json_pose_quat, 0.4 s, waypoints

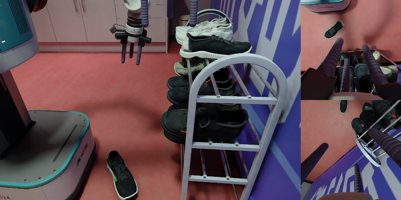R 674 -125 841, 0 0 -100, 0 100 0, 116. L 497 174 611, -21 8 -97, -14 98 11, 58. Camera 689 -682 955, -11 83 -54, 99 11 -3
{"right": {"position": [0.674, -0.125, 0.841], "rotation": [0.000, 0.000, -1.000, 0.000], "gripper": 0.116}, "left": {"position": [0.497, 0.174, 0.611], "rotation": [0.102, 0.075, -0.991, -0.048], "gripper": 0.058}}

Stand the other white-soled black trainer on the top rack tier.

{"right": {"position": [0.657, -0.162, 0.843]}, "left": {"position": [0.447, 0.145, 0.470], "rotation": [0.104, -0.033, -0.992, -0.064]}}
